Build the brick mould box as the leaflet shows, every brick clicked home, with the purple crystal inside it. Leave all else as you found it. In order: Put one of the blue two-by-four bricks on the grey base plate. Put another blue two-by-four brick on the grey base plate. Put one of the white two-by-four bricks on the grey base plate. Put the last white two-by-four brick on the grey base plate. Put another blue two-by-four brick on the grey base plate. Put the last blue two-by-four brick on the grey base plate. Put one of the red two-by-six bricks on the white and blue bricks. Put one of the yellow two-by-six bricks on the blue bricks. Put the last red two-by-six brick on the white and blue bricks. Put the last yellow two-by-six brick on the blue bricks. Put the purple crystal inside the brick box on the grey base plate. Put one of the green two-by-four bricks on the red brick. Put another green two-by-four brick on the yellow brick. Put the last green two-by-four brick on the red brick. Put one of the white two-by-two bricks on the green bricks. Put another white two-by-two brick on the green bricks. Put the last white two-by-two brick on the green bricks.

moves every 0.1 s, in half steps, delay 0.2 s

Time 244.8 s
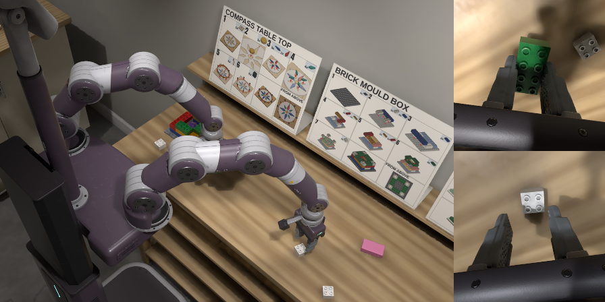C548 R565847462500600500451500587044e518738460 L492839533500600499489501599031e445731527

L459492594501468502500
L460494593501468502500
L463496593501470502500
L466498594500470500500
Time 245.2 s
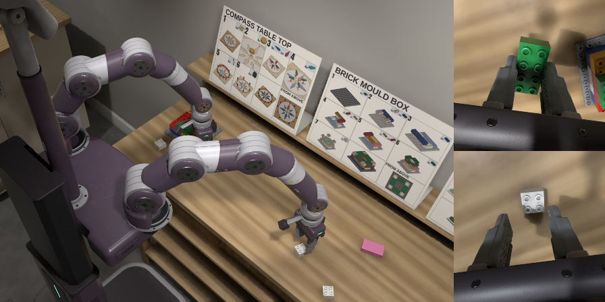C548 R565847462500600500451500587044e518738460 L483838553500600499467501594031e440728539

L466498594502470499500
L464500595503470500500
L466500594501468502500
L466500594501468502500
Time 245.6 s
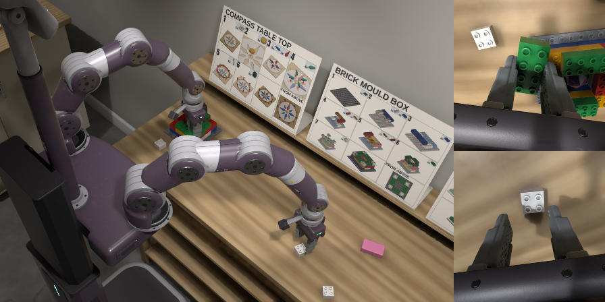C548 R565847462500600500451500587044e518738460 L476838573501600499447501585031e435728550

L466498594503470500500
L465498592503474500500
L469500581500484500500
L478504567502494499500
